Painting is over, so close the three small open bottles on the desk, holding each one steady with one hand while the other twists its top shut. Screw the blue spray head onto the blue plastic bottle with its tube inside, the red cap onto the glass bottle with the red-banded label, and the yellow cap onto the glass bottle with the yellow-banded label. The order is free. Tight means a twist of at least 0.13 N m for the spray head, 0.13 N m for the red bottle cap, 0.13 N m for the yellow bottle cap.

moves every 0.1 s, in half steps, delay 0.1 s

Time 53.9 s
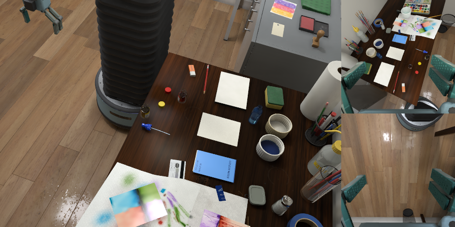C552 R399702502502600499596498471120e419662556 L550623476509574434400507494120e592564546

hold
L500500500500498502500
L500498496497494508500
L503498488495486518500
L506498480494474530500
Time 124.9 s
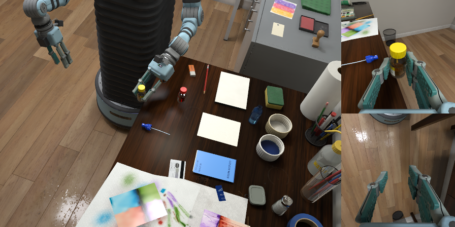C552 R415728484526596490595472484044e420682545 L503723441446542427419498559032e551703542

R498500500475402508500 L516540497498490502500
R500500500475404508500 L504534500
R500500500475404508500 L500522500
R500500502481426507500 L500510500
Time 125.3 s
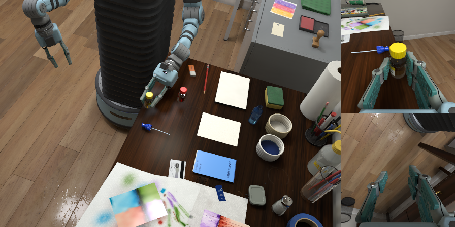C552 R416728482527596492580482557044e420682545 L506730440450540424416497554032e549704543

R500498502492466503500
R500498500498492502500
L500500500
hold
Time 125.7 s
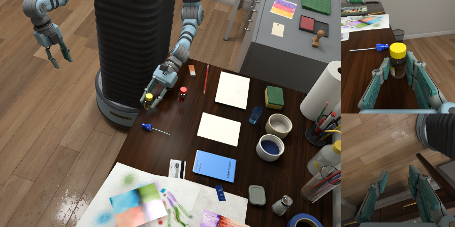C552 R416728481527596493563488577044e420682545 L506731440450541424416497554032e549704543

L500502500
L502506500
L502506500
hold
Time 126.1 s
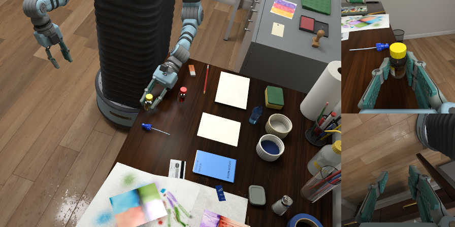C552 R416728481526596493564488576044e420682545 L506732440450540424416497554032e549704543

L500502500500500500524
hold
hold
hold
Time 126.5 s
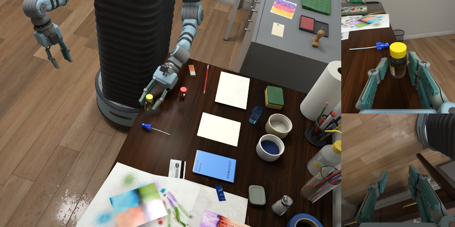C552 R416728481526596493564488576044e420682545 L506732440450540423416497554056e549704543

L503496508
L510492521
L519484534
L525472544500502498500
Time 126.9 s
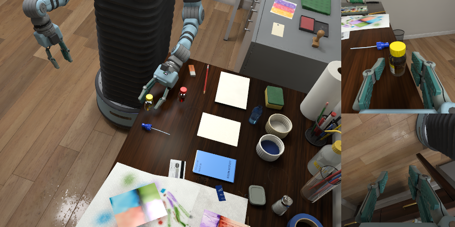C552 R416728481527596493564488576044e420682545 L508731443450541423416497554056e553704547

L519450536498510494500
L503430510497518488500
L487418483496526480500
L475420458496532470500
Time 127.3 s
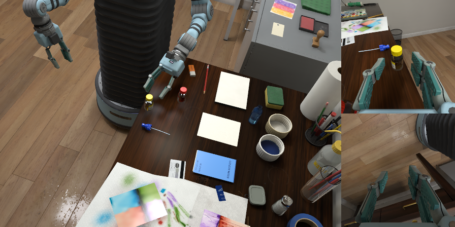C552 R416727481527596493564488576044e420682545 L511719448447544428421504561056e562700545

L475428442497536458500
L483446434496536450500
L489456433497536442473
L495460435499534440500
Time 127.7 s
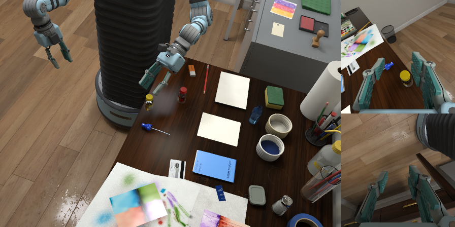C552 R416728481526596493564488576044e420682545 L506706435447560441446529579056e551691521

L500460444503534440500
L502460454505534438500
L503456462507538436500
L504456472509538437500
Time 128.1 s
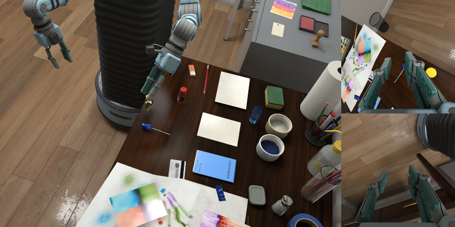C552 R416728481526596493564488576044e420682545 L506698423464582455487543589029e535672503

L505456482509536443500
L505462490506530454500
L502474496503520468500
L502488498
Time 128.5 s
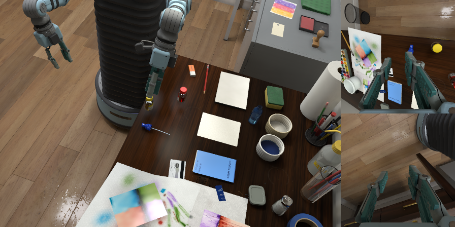C552 R416728481526596493564488576044e420682545 L508690420488594467526535590029e525654496

L502498498500500496500
R500500500
hold
hold
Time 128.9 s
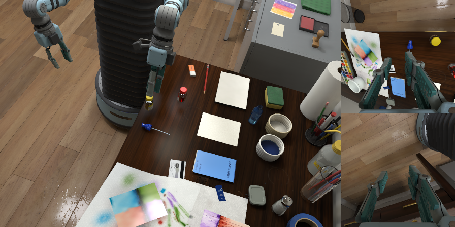C552 R416728481526596493564488576044e420682545 L508689420490594468529534590029e525653496

R500502502 L500504502
R500512502e500514500 L500512502e500516500
R500526500e500530500 L500524500e500526500
R500538500e500540500 L500538498e500538500
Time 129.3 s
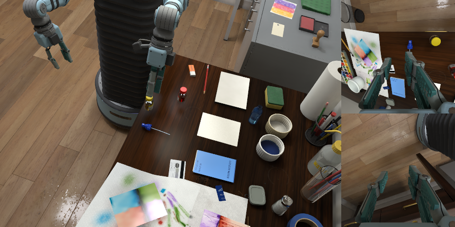C552 R416730481526596493564488576044e420685545 L508691420491594467529534590029e525656496

R500548498e500542500 L500548498e500546500
R500554500e500544502 L500554500e500550502
R500544500e500542502 L500544500e500544502
R500540500e500542500 L500540502e500542500
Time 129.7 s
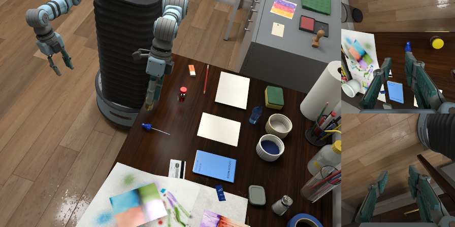C552 R416741481527596493564488576044e420695545 L508702420491594467529534590029e525667496

R500536500e500540500 L500536502e500540500
R500538500e500542500 L500538500e500540500
R500542500e500542500 L500544500e500542500
R500540500e500542500 L500542500e500542500
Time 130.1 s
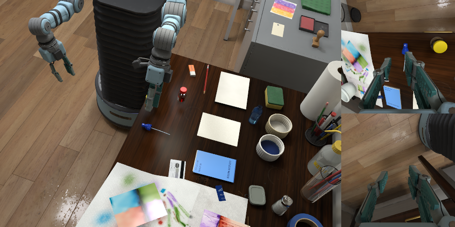C552 R416749481527596493564488576044e420704545 L508711420491594467529534590029e525676496

R500540500e500544500 L500540500e500542500
R500542500e500544500 L500540500e500542500
R500538500e500542500 L500536500e500542500
R500528500e500538500 L500528500e500534498
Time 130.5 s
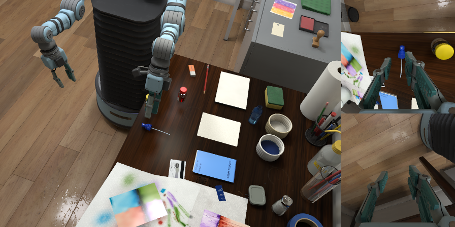C552 R416759481527596493564488576044e420713545 L508720420491594467529534590029e525685496

R500512500 L500512500
hold
hold
hold
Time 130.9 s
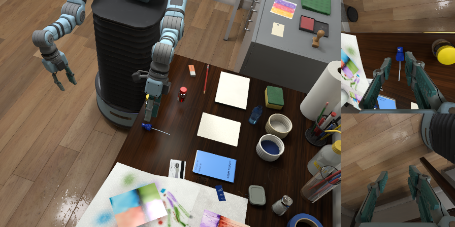C552 R416761481526596493564488576044e420716545 L508722420491594467529534590029e524687496

hold
L500512500
L498522500
L496528498
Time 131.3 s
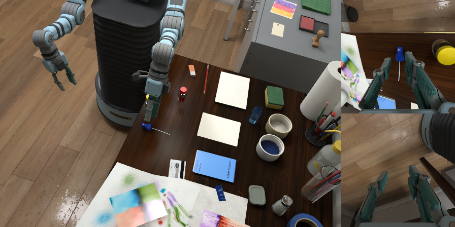C552 R416761481527596493564488576044e420716545 L508724420491594467529534590029e524688496

L494528494
L494524494
L498516494500500500500
hold
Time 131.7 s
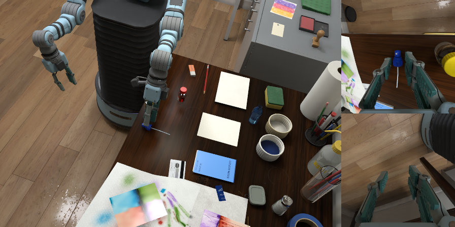C552 R416761481526596493564488576044e420716545 L507730419491594468529533590029e524687496

L500500500500500500500
hold
hold
L498506498
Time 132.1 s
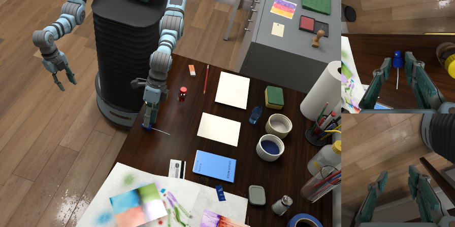C552 R416761481526596493564488576044e420716545 L507730418491594468529533590029e524687496

L498512496
L498514494
L498512496
L500506498
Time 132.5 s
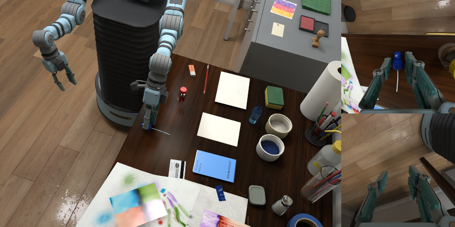C552 R416761481526596493564488576044e420716545 L506733417491594468529533590029e523685495

hold
hold
L500500500500500500471
hold
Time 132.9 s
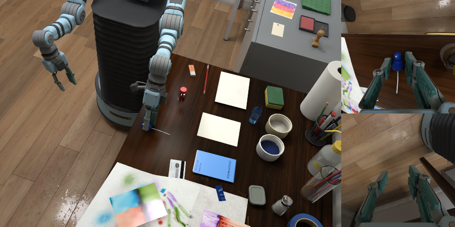C552 R416761481526596493564488576044e420716545 L507733417491594468529533590029e523685495

hold
hold
hold
hold
